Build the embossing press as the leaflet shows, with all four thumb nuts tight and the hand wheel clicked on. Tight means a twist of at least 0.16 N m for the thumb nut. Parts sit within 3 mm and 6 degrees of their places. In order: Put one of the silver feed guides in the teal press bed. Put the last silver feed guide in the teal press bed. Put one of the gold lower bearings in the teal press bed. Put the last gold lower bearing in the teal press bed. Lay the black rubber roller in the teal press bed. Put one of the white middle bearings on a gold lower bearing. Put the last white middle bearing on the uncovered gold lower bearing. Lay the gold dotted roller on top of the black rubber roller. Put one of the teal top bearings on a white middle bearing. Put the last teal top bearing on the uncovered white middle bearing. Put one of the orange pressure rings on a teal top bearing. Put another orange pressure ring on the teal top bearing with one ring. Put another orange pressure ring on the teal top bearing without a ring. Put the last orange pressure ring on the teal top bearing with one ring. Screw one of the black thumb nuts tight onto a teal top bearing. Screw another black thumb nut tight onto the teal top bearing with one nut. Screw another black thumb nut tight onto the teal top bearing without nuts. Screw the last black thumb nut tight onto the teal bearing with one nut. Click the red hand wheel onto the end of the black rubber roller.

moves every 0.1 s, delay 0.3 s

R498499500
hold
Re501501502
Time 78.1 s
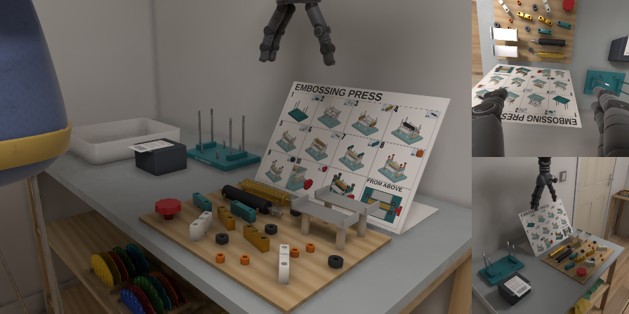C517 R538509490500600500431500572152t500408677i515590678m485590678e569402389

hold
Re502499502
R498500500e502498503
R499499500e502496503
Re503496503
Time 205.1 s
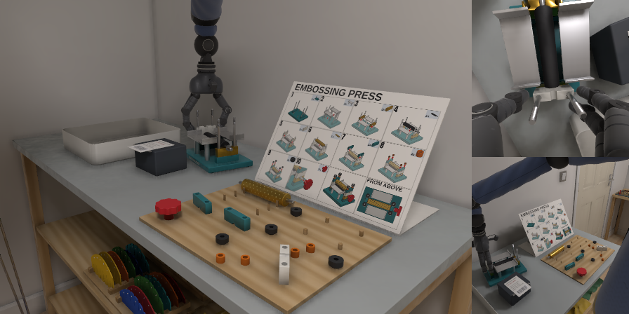C517 R478572574499600498405498469082t500449676i515557678m485548678e490439478

R500452497500497500500i500498500
R500453492500494500500
R504463477499491500500
R509475461499488500500
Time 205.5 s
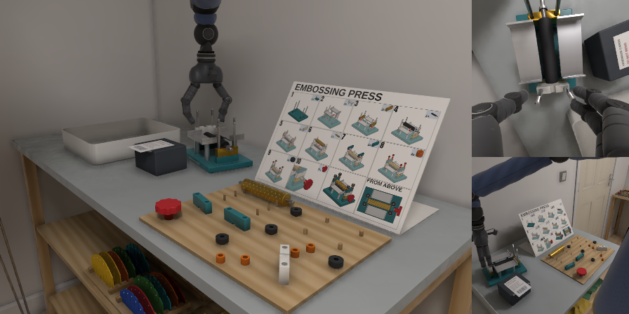C517 R478558573499600499406499467079t500448676i515551678m485550678e493429475

R512488453500489501500
R513496450499491501500e523491459
R512501449499491501500e521493461
R511503450499491500500
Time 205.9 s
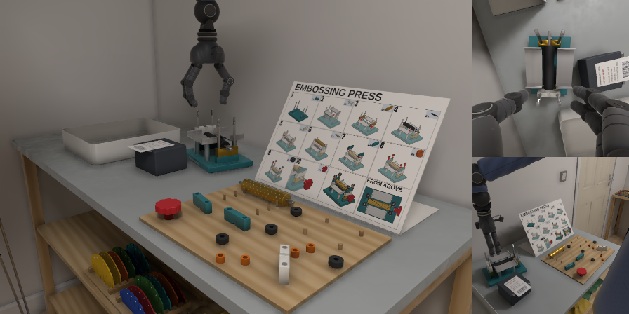C517 R482546558500600499412499453080t500448676i515551678m485550678e504419461

R511504450499491500500
R511503451500491501500
R512504450500491501500
R512504450499491500500
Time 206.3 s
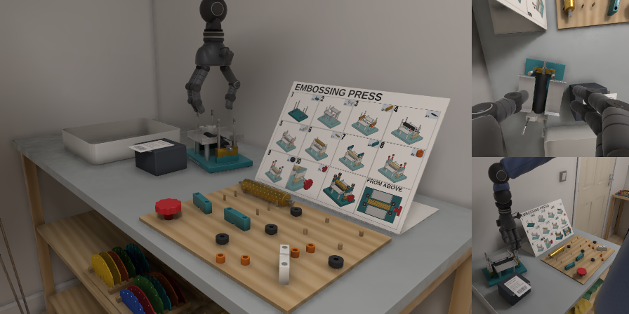C517 R488548533500600499420499439080t500448676i515551678m485550678e513416442

R511503451499491500500
R511503451500491500500e510493456
R512504450500491500500
R511503450499491500500
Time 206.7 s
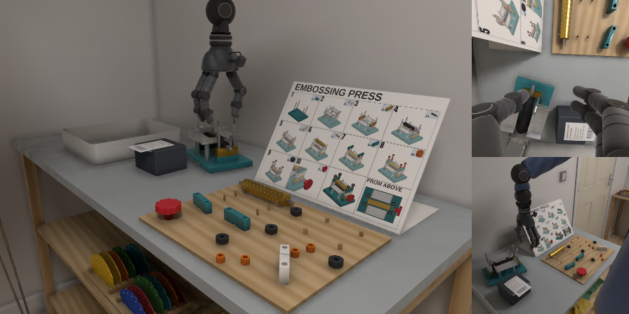C517 R494550511500600499430499429080t500448676i515551678m485550678e519415422

R512503450499491500500
R512503450500491501500e503497452
R512503450500491501500
R511503451500491500500
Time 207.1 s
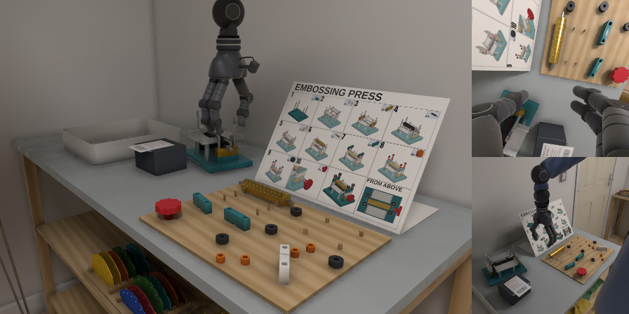C517 R500552491501600499439500420080t500448676i515551678m485550678e522413401

R511504450500491500500
R512503450500490500500
R511503451500490500500e493510446
R512503451499491500500e490512445
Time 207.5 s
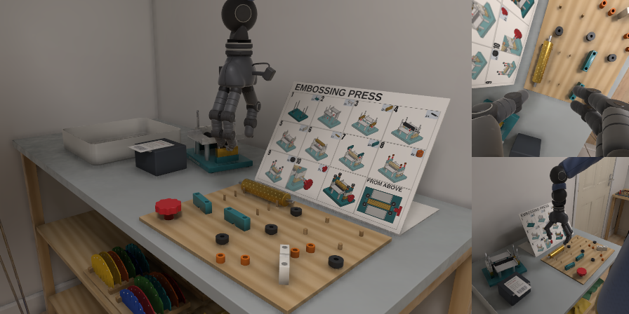C517 R506554468500600500451500413080t500448676i515551678m485550678e522412378

R511504450499491500500e488508448
R511503450500491500500e486501450
R511503451500491500500e483506448
R512503451500491500500e479514446
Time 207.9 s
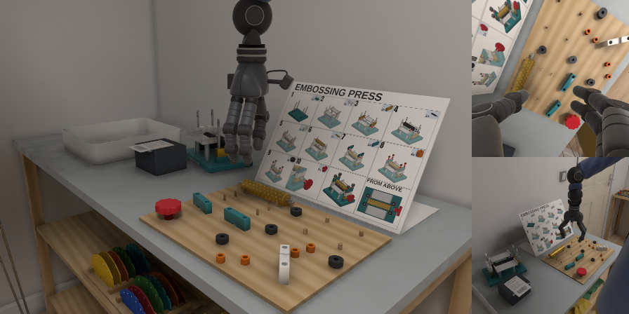C517 R511556446500600500465500406080t500448676i515551678m485550678e518415354

R512504450500492500500e478510448
R512504450500492499500e479500456
R511506451500492499500e479500461
R512507452500492500500e478502462
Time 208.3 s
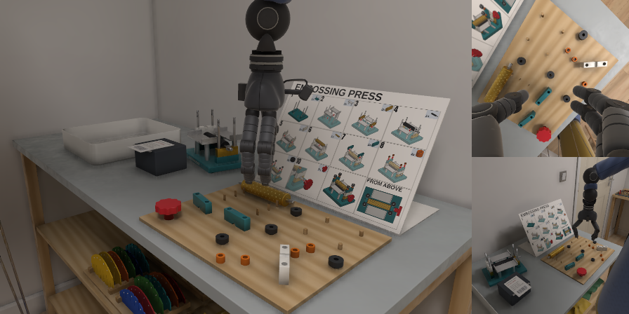C517 R518559421500600500480500402080t500448676i515551678m485550678e510418331

R511513453500491500500
R509520457500489500500
R506528471500490499500
R503530486500492499500
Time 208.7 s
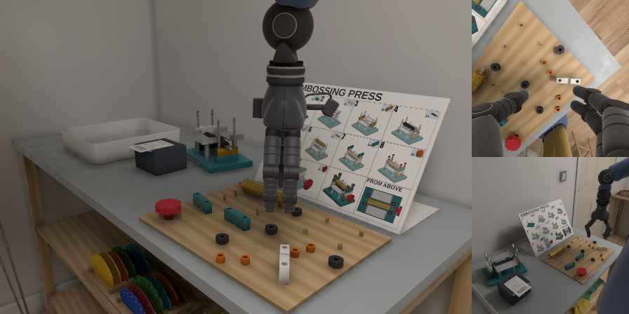C517 R524564399500600500494500400080t500448676i515551678m485550678e500418314

R500520495499495500500
hold
R498498501500500499500
hold
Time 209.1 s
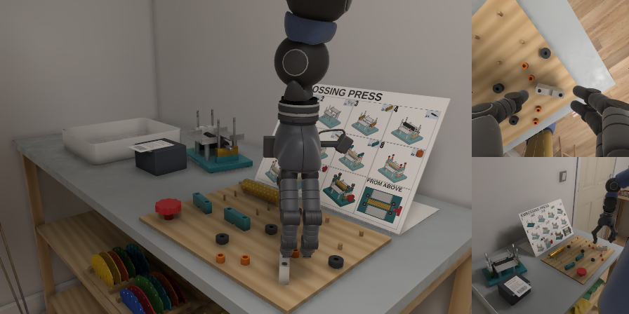C517 R526575393499600500505500400080t500448676i515551678m485550678e499422312

R498499500
R498507501t500504500i500497500m500497500
R497515502501500499500t500502500i500498500m500498500e500512501
R497518501t500505500i500496500m500496500
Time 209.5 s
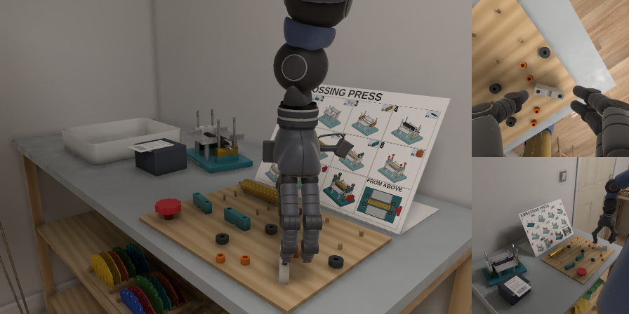C517 R525575393500600500505500400080t500448676i515551678m485550678e499422312

R498517500t500499500i500499500m500500501
R499513501t500499500m500501500
R498509500m500501500
hold
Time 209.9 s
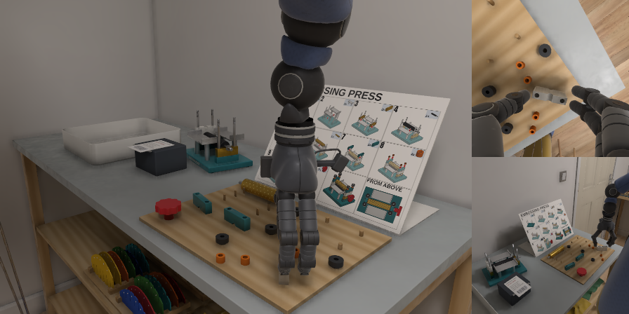C517 R525583394500600500505500400073t500452676i515548678m485547678e500426314

hold
hold
Rt500508500i500492500m500492500
Rt500512500i500488500m500488500
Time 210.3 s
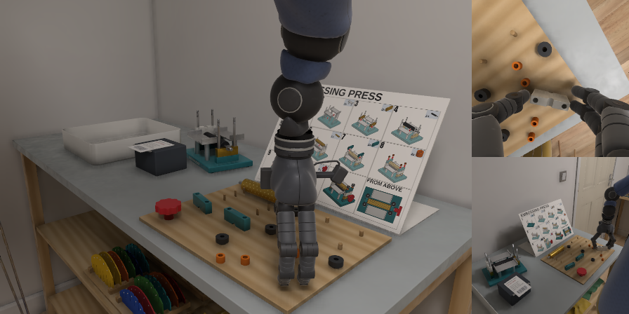C517 R525585394501600501505501400075t500450676i515548678m485548678e500427315

Rt500512500i500488500m500488500
Rt500504499i500498499m500496499
R498499500t500515496i500493498m500487497
Rt500527492i500485496m500477495
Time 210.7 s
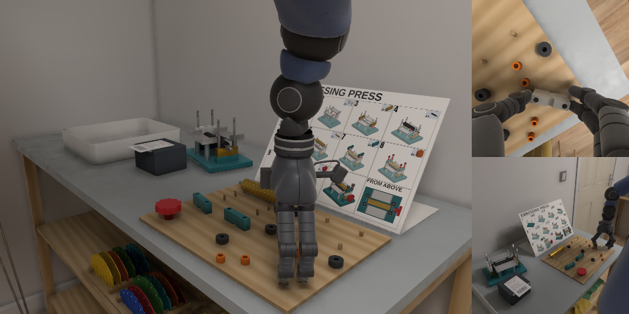C517 R525585394501600501505501400062t500457677i515538678m485544679e500427315

Rt500529492i500483496m500474494
Rt500530491i500484496m500467492
Rt500528492i500490498m500463492
Rt500526492
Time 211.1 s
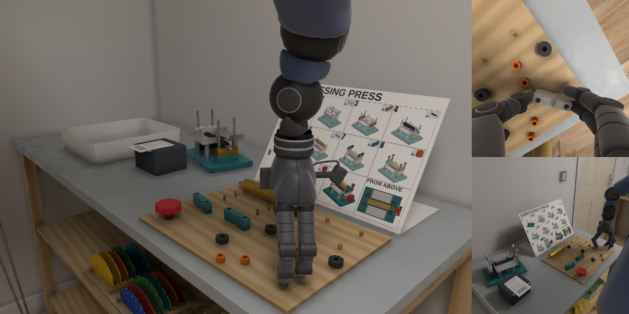C517 R525585394501600501505501400050t500463675i515523674m485548678e500427315

Rt500523494i500500501m500467494
R499492500t500519495i500504502m500470495
R499481500t500517496i500506502m500471495
R498471505500503500500t500515496m500472495
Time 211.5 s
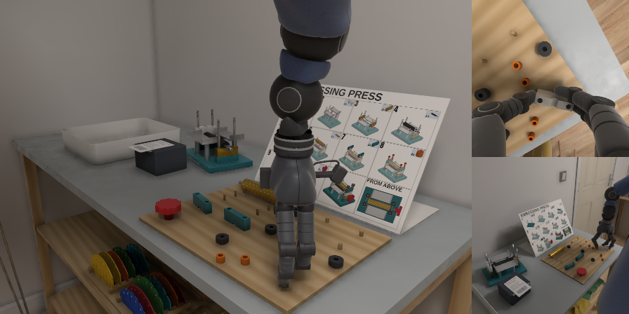C517 R525585394500600500505500400046t500464675i515516673m485549679e500427315

R496464515500508500500
R494464527499510500500i500502500m500468494
R492470538499510500500i500501500e515493523
R491478547499509501500
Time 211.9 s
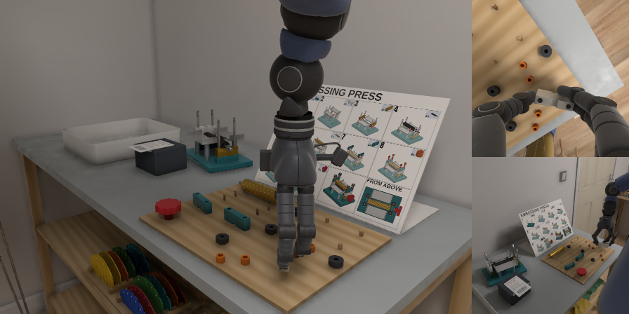C517 R524572398501600501497501400049t500464676i515521675m485549679e498424312

R490483550499508501500
R488487550499507500500
R488488550500507500500
R489488551500508500500t500518496i500499500e519500542
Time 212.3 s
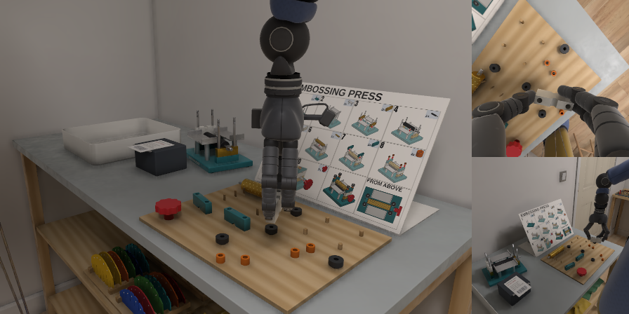C517 R521564416500600500485500401049t500463676i515522675m485548679e506422324

R489489550500508500500e518498544
R489489551500508500500
R489489550500509501500
R489489551500509501500
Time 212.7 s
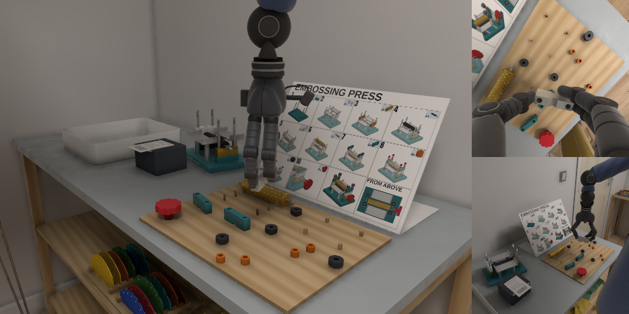C517 R516559441501600500471500404049t500463676i515521675m485548679e515422344

R489489550499508500500t500517496i500501500m500470494
R489488551500508499500e509499549
R488489550500508500500e507498547
R488489550500508500500e505499547
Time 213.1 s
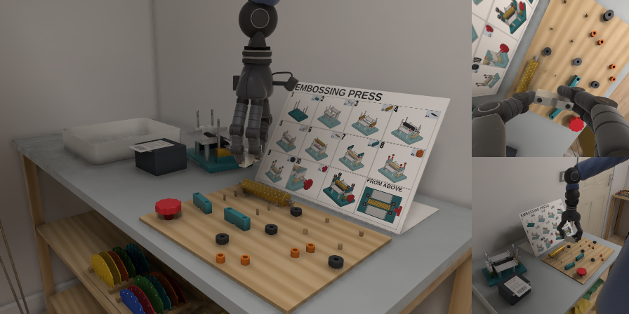C517 R512555460500600499460499408049t500463676i515521675m485548679e520423365

R489489550500508500500
R489488551500508500500
R489489550500509500500
R489489550500509499500
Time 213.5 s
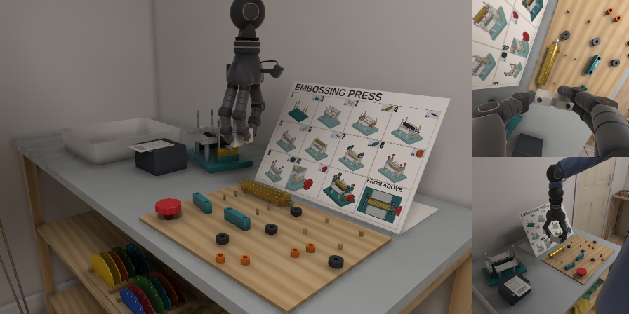C517 R507551486499600499447499415050t500463676i515522675m485548679e523422387

R489489550500508499500
R489489550500507500500e494499548
R488490551501506500500e492497549
R488490551501507500500e490485552
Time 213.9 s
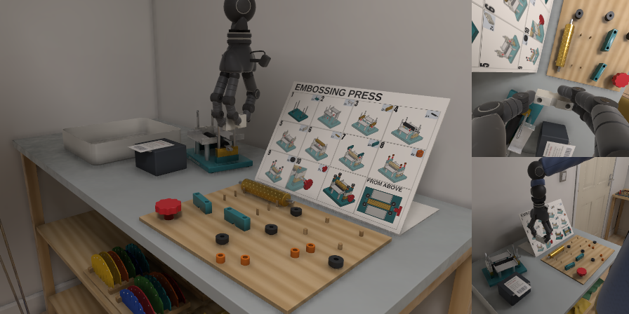C517 R503547505499600498438498422050t500463676i515522675m485548679e521423408

R489492550500507500500e488488552
R490499544500508499500e487502543
R492508533501510499500e490513530
R495509520501508500500
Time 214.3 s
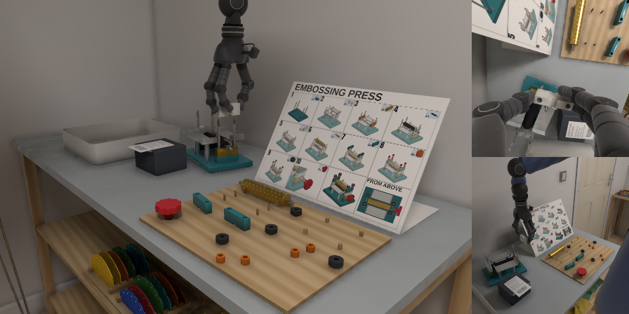C517 R498543528499600498430498429050t500463676i515522675m485548679e517418431

R496507506
hold
hold
hold
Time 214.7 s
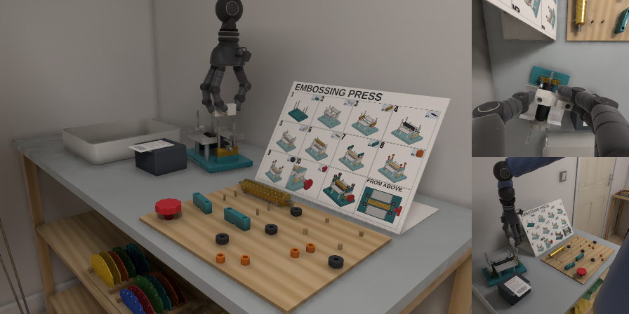C517 R496547538498600498422498437050t500463676i515522675m485548679e514421440

hold
R499499500
R501500499
R502500497501501500500
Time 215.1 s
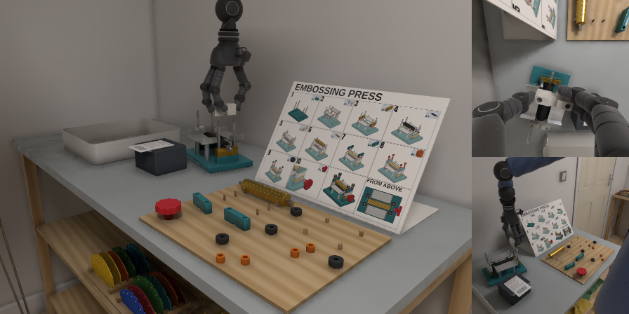C517 R496547538498600499423498437050t500463676i515522675m485548679e514422440

R502501496
R501502497
R499503500
R498504501
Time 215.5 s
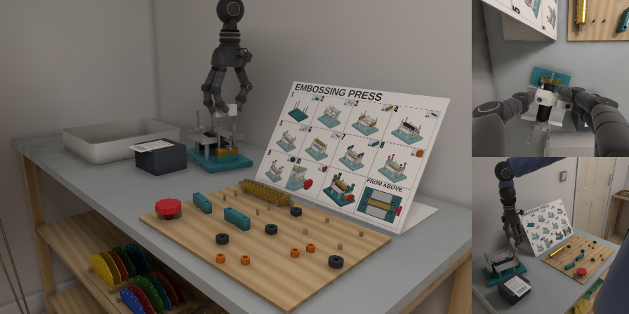C517 R497548537498600500422498437050t500463676i515522675m485548679e514422438

R498504501500500499500
R499504500
R499503500
R499504500
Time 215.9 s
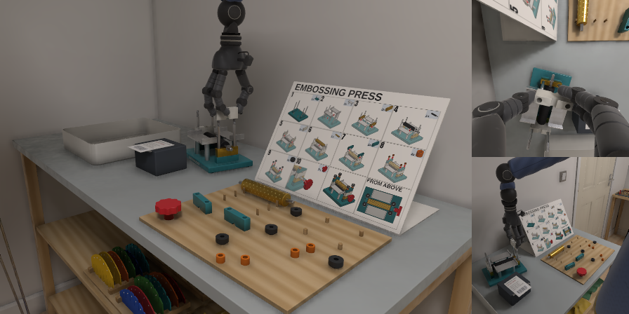C517 R498550537499600500422499437050t500463676i515522675m485548679e514424438

R499504500
R499504500
R498504500
R498504500
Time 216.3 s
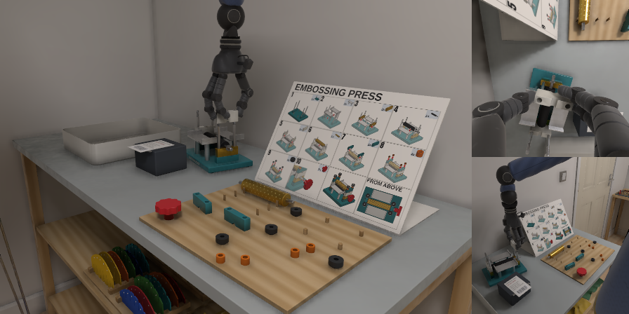C517 R498553537499600500422499437050t500463676i515522675m485548679e514425439

R498504500
R499503500
hold
hold
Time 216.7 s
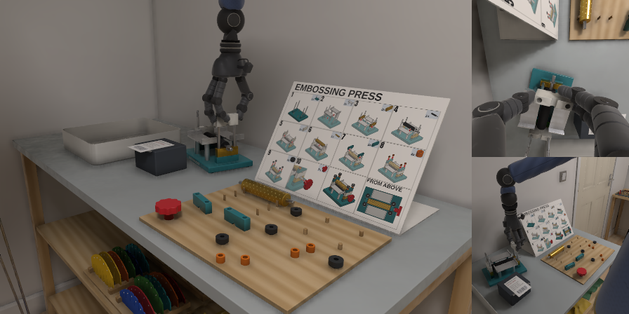C517 R498555537499600500422499437050t500463676i515522675m485548679e514427439

R498500500
R498510500
R499521500
R499526500
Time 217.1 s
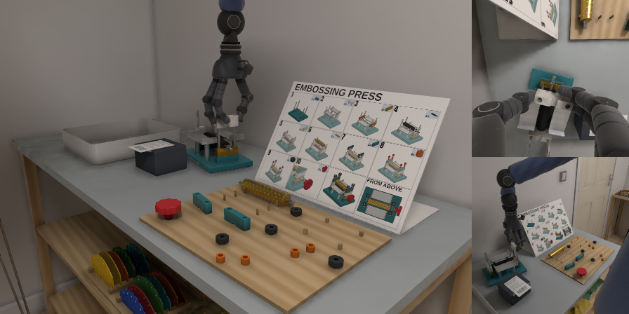C517 R498556537499600500422499437050t500463676i515522675m485548679e514427439

R499526500
R498520500e496512506
R498513500
R498506501
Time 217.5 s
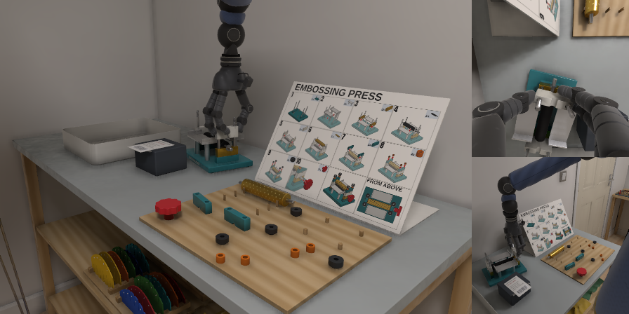C517 R498568537499600499422498437050t500463676i515522675m485548679e512434441

hold
R499498500
hold
Rt500512497m500477496
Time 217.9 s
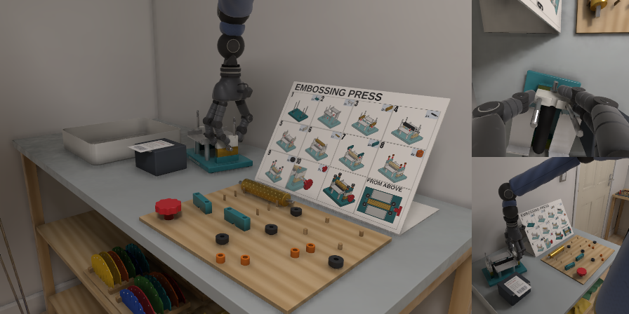C517 R498571537499600500422499437050t500463676i515522675m485548679e511436442

Rt500504499m500492499
Rt500499500i500501500m500501500
Rt500498500i500502500m500502500
Rt500497500i500504500m500503500
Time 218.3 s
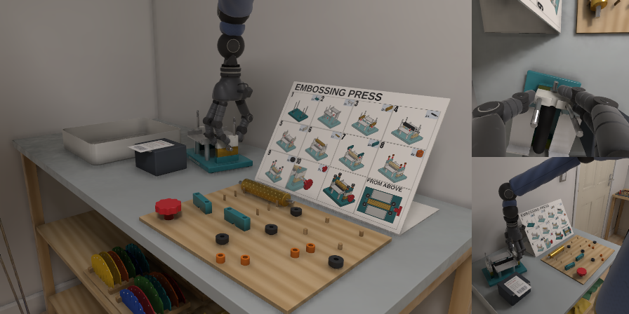C517 R498571537499600500422499437050t500462676i515522675m485548679e511436442

Rt500496500i500505500m500504500
Rt500488500i500522502m500511499
Ri500523503m500508500
Ri500519502m500503499
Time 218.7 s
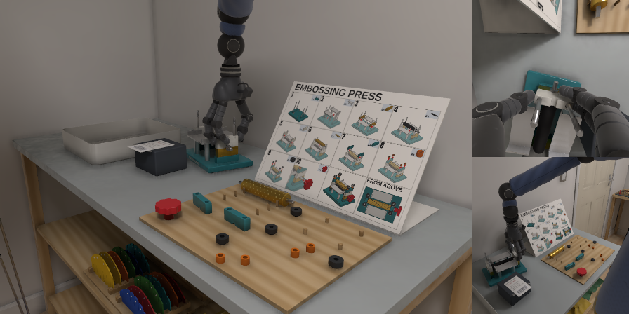C517 R498571537499600500422499437057t500459676i515526675m485552679e511436442

Ri500509501m500497500
R498496500m500494500
R498483500m500493500
R499472500i500501500
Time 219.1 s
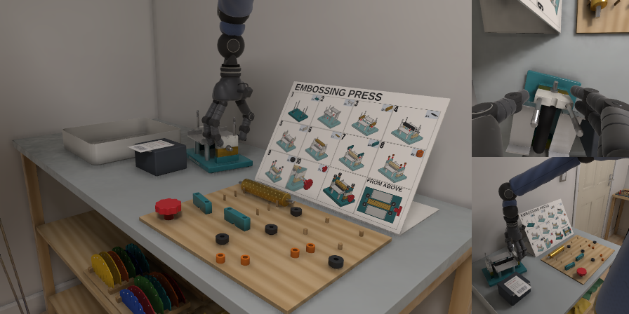C517 R498571537499600500422499437082t500449676i515548678m485558678e511436442

R499479500
hold
hold
hold
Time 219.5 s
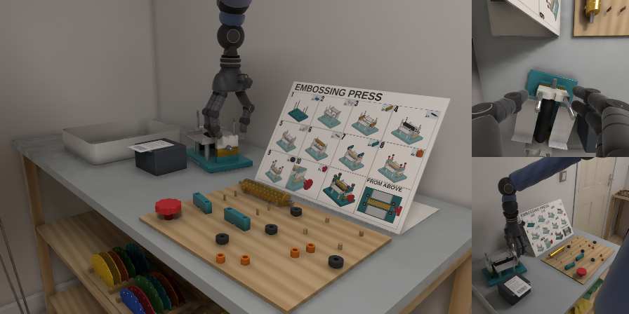C517 R498563537499600500422499437080t500448676i515550678m485551678e513431440

R499479500t500504500i500496500m500496500
R500462496t500512500i500488500m500488500
R506467479500499500500t500512500i500488500m500488500
R511483461500498500500t500512500i500488500m500488500e513486463
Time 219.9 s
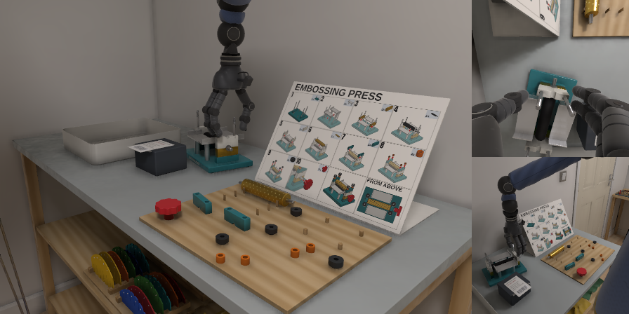C517 R498557537499600500422499437076t500450676i515548678m485549678e513429440

R515495452499498500500t500503500i500498500m500498500
R516502451499498500500t500513497i500490498m500490498
R516507452t500502500i500498500m500498500
R515509452500499500500t500511497i500491498m500490498
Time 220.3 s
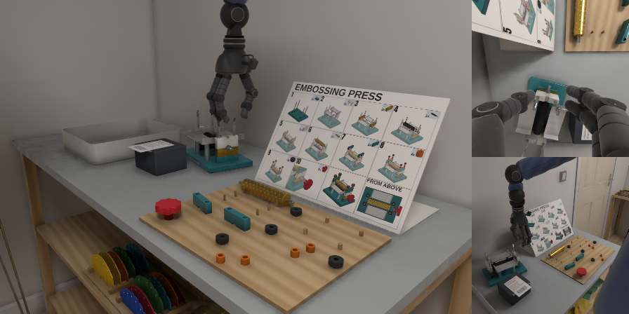C517 R504551520500600500424500435052t500462676i515537678m485538678e518422425

R515509452t500497502i500501501m500501501e505503457
R515509452499499500500m500501501e503502457
R515512453500499500500e502504458
R514516454500499500500e501505459
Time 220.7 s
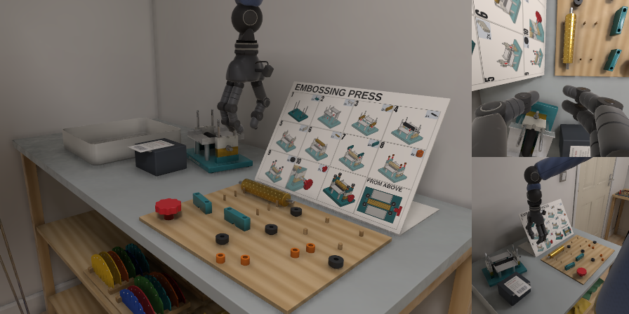C517 R510555501500600500425500434038t500470675i515530677m485531677e522423404

R514521457500498500500t500499500
R513527464500498500500
R507534476
R501534490500499499500
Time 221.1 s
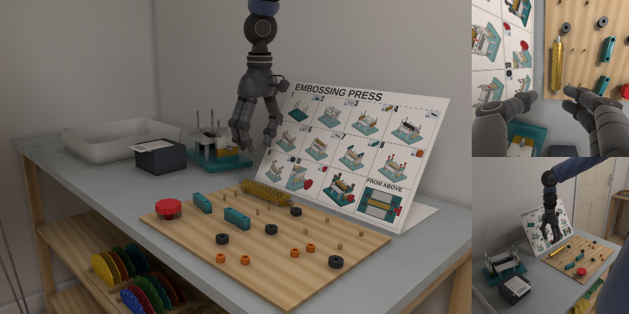C517 R518563480500600500426500432045t500465677i515533678m485533678e522425386

R499521498
R499505500
hold
hold
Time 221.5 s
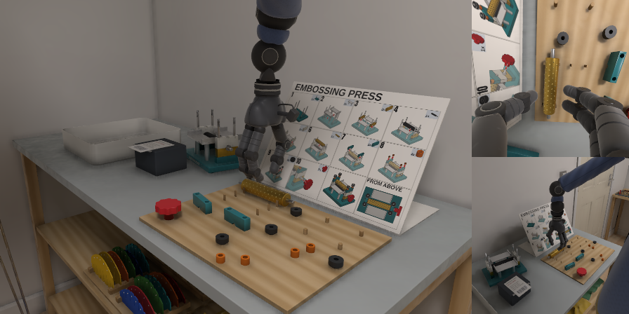C517 R520577474500600500427500431046t500465677i515533678m485534678e522432383

R499507498
R500516497
R499519498e499509505
R499517499e499508506
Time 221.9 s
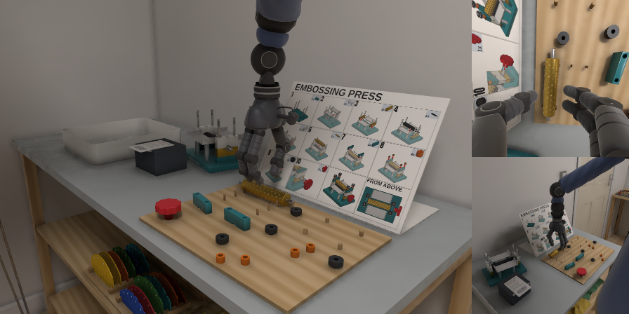C517 R520578473500600500427500431046t500465677i515533678m485534678e521433383

R498513500e498511502
R498509500e499508502
Re500503502
R499500500
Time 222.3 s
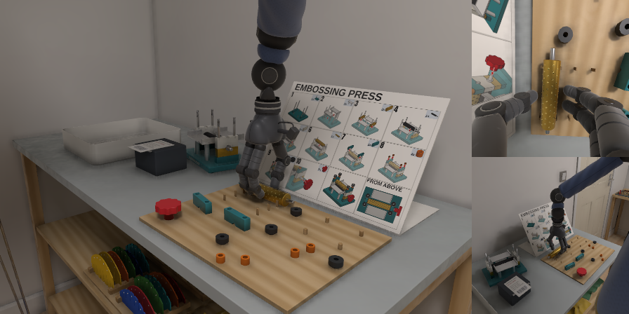C517 R520586473500600500427500431046t500465677i515533678m485534678e521437384

hold
hold
Rt500505500i500496500m500495500
Ri500495500
Rt500505500m500494500
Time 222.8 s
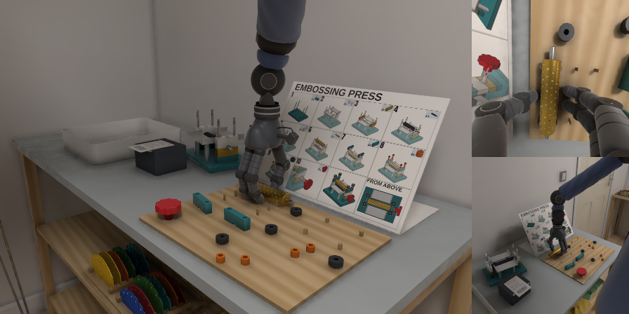C517 R520588473500600500427500431046t500465677i515533678m485533678e521438385

Rt500505500i500495500m500494500
Rt500505500i500495500m500494500
Rt500505500m500494500
Rt500500499i500495500m500494500
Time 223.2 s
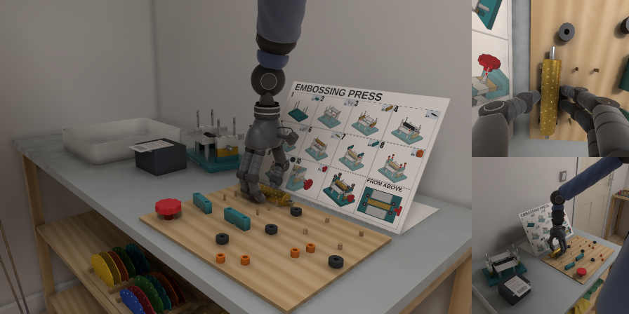C517 R520588473500600500427500431034t500471677i515528678m485527678e521438385

Ri500495500m500499499
Rt500507498i500497499m500495498
Rt500520494i500490496m500487495
Rt500530488i500481492m500479492
Rt500531486i500478491m500476490
Rm500475490
